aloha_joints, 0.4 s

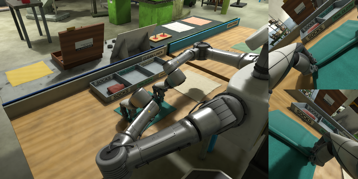R joints 80 26 -72 111 -134 98 -84, 512 64 18, 2 0 -100, 100 0 2, 1, tips 16 34 134, 24 51 135, 8 52 136, -11 51 131. L joints 31 75 -47 143 33 -77 76, 514 290 19, 2 0 -100, -100 0 -2, 0, tips 16 -36 135, 24 -52 135, 7 -53 135, -12 -52 132. Torso joints 653. Base. Camera -108 777 755, 62 -53 -58, -65 -76 -1
[0.537, 1.317, -0.823, 2.496, 0.578, -1.340, 1.321, 0.00, 0.016, -0.036, 0.135, 0.024, -0.052, 0.135, 0.007, -0.053, 0.135, -0.012, -0.052, 0.132, 1.398, 0.452, -1.250, 1.932, -2.344, 1.702, -1.463, 0.01, 0.016, 0.034, 0.134, 0.024, 0.051, 0.135, 0.008, 0.052, 0.136, -0.011, 0.051, 0.131, 0.653, 0.000, 0.000, 0.000]

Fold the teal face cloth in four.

[0.540, 1.315, -0.823, 2.499, 0.578, -1.347, 1.323, 0.00, 0.019, -0.060, 0.127, 0.022, -0.041, 0.130, 0.006, -0.048, 0.133, -0.012, -0.052, 0.132, 1.399, 0.453, -1.249, 1.935, -2.344, 1.704, -1.462, 0.00, 0.018, 0.055, 0.127, 0.021, 0.040, 0.130, 0.006, 0.046, 0.132, -0.011, 0.051, 0.131, 0.653, 0.000, 0.000, 0.000]
